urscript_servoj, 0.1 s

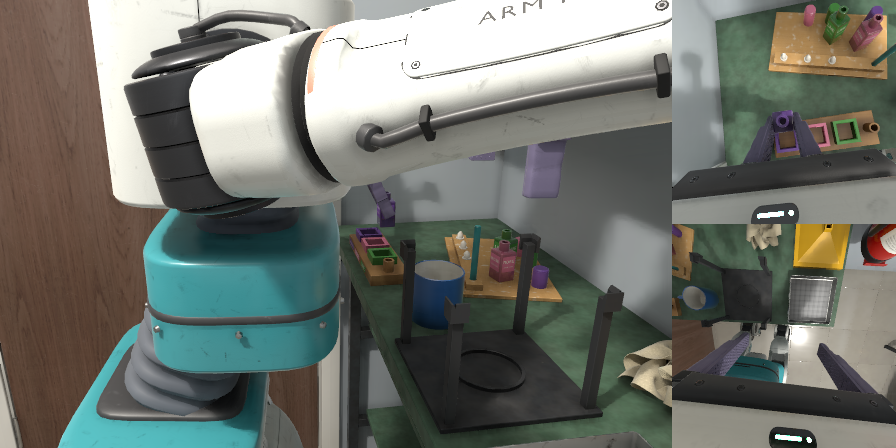R joints 103 32 -57 122 -57 115 -79, 277 -126 331, 0 0 -100, 0 -100 0, 128. L joints -36 36 62 126 64 -95 -10, 277 534 89, 43 3 -90, 8 -100 0, 33. Torso joints 335. Base. Camera 101 -575 427, 6 95 -32, 100 -6 1
servoj([1.7993, 0.5585, -1.0027, 2.1309, -0.9904, 2.0127, -1.3772]) # right
rq_move(0) # right
servoj([-0.6360, 0.6315, 1.0887, 2.1995, 1.1221, -1.6529, -0.1694]) # left
rq_move(189) # left
set_torso([0.335])
set_base([0.000, 0.000, 0.0000])

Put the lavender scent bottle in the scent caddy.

servoj([-0.6784, 0.5647, 1.1437, 2.2288, 1.1303, -1.6598, -0.2152]) # left
rq_move(207) # left
set_base([0.000, 0.000, -0.0001])
